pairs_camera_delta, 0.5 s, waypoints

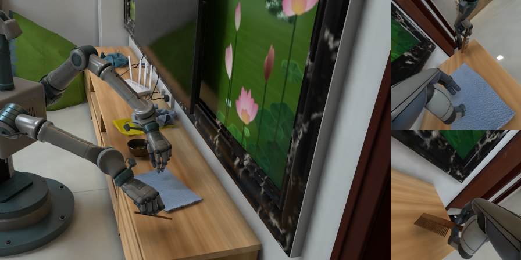R -133 269 1274, 18 94 28, 85 -1 -53, 0, tips 18 36 105, 19 58 104, 7 32 70, -8 29 64, -17 30 57. L -145 141 1572, 2 94 35, -56 -28 78, 30, tips 15 -25 122, 23 -70 123, 7 -70 123, -9 -31 78, -18 -33 70. Camera 1256, 8 -90 -44

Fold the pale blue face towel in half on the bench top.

R: position x=+0 y=+0 z=+0 thumb thumb_x=+0 thumb_y=+5 thumb_z=-4 index index_x=+2 index_y=-7 index_z=-4 middle middle_x=+0 middle_y=+0 middle_z=+0 ring ring_x=+0 ring_y=+0 ring_z=-1 little little_x=+1 little_y=+0 little_z=+1 | L: position x=-30 y=-14 z=+47 rotation rx=+2.7 ry=-2.9 rz=+3.1 thumb thumb_x=-1 thumb_y=+0 thumb_z=+0 middle middle_x=+0 middle_y=-1 middle_z=+0 ring ring_x=+0 ring_y=+1 ring_z=-1 little little_x=+0 little_y=+0 little_z=+1
